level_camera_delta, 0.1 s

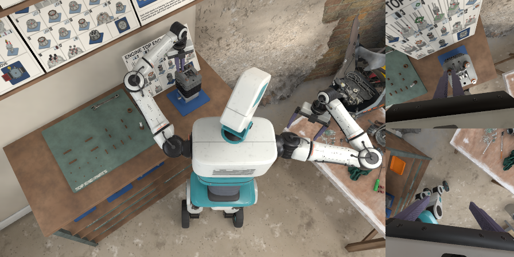R 569 1286 634, -10 98 -18, 87 0 -49, 128. L -43 1193 946, 0 100 1, 93 -1 36, 12. Base. Camera 1465, 2 89 45, 100 -2 0

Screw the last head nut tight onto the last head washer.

R500500500 L500505499499500500488 B500500500
